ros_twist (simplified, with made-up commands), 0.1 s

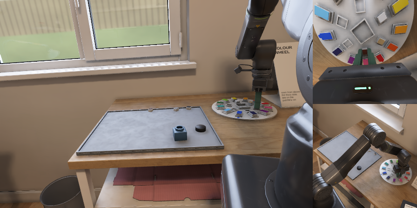R 670 -47 29, 0 0 -100, 96 -27 0, 15. Base. Camera -145 159 312, 91 27 -32, 26 -96 -7

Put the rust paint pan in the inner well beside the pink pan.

twist: {linear: {x: 0.000, y: 0.000, z: 0.000}, angular: {x: 0.00, y: 0.00, z: 0.00}}
gripper: {position: 0.030}
cmd_vel: {linear: {x: 0.000, y: 0.000}, angular: {z: 0.00}}
